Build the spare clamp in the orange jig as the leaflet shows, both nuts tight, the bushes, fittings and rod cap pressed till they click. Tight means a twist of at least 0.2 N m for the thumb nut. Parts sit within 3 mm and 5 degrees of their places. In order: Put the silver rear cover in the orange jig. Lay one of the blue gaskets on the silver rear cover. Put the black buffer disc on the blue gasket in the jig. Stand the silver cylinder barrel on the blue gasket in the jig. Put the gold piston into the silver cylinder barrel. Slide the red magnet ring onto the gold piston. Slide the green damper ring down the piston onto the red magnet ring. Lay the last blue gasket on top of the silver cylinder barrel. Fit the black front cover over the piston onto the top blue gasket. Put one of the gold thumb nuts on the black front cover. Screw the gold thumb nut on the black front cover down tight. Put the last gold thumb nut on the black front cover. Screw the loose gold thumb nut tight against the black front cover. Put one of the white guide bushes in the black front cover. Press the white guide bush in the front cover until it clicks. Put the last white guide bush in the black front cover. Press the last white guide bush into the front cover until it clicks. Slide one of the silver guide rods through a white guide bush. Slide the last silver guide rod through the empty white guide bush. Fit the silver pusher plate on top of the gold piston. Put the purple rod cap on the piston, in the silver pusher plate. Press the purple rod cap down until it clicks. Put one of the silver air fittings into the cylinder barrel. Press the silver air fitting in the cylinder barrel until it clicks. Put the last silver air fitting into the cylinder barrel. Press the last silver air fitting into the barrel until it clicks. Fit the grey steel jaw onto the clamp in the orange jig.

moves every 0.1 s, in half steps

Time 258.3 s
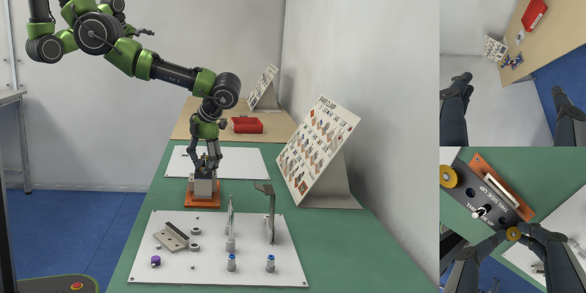C517 R490601513500600499576500435015t500483645i512515646m488514646e423513507 L419531707556550566468587462126t500575645i512426647m488426647e344530619

hold
R500496498500518500500
R500496498500530500500
R500496498502540500500
R500498498502538500500
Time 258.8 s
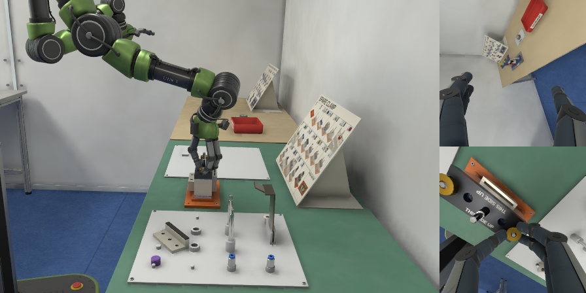C517 R491601513500600499570500428015t500483645i512515645m488515646e422514506 L419531707556550566468587462126t500575645i512426647m488426647e344530619

R497498496502528500500
hold
Rt500524489i500485493m500479490
hold
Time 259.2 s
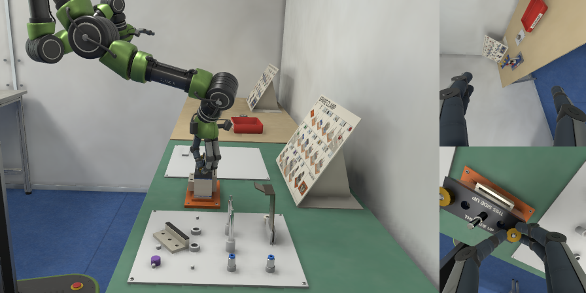C517 R491601513500600500559500419014t500483644i512513645m488516647e420515506 L419531707556550566468587462126t500575645i512426647m488426647e344530619

hold
R497498494500514500500
R497498494500526500500
R495498495500534498500
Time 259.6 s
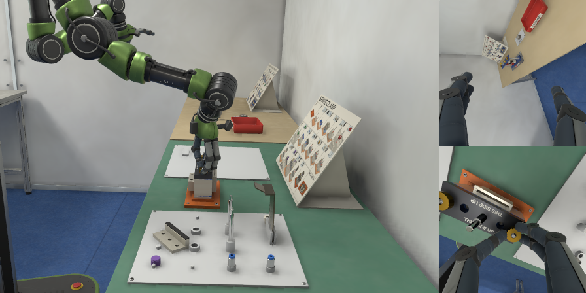C517 R491601513500600500553500415014t500483644i512512645m488516646e419515506 L419531707556550566468587462126t500575645i512426647m488426647e344530619

R495498495500532498500
R495498495500524500500
hold
hold
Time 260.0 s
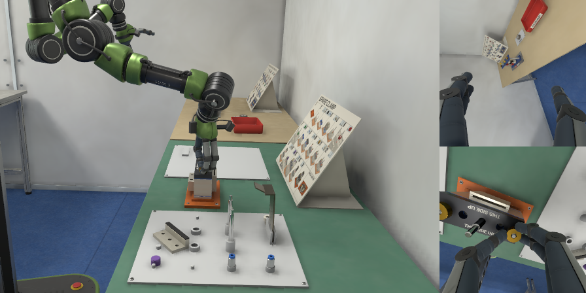C517 R491601513500600499543500410014t500483644i512512645m488517647e417517505 L419531707556550566468587462126t500575645i512426647m488426647e344530619

hold
Ri500487495m500477490
hold
Rt500512495i500493497m500488495
R495496495t500501500i500500499m500499500
Rt500499500i500502500m500501500
Rt500498500i500503500m500503500
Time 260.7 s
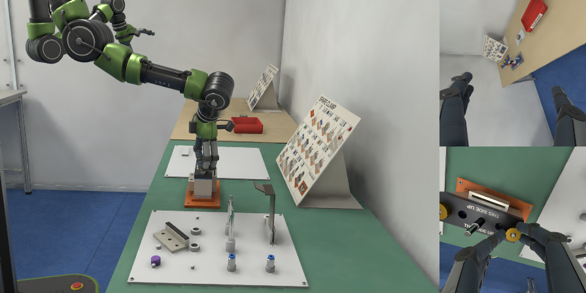C517 R491601513499600499542500409018t500480645i512515645m488517647e417517505 L419531707556550566468587462126t500575645i512426647m488426647e344530619

Rt500498499i500502499m500505500
Rt500497500i500505500m500506500
Rt500496500i500507501
Rt500496500i500507501
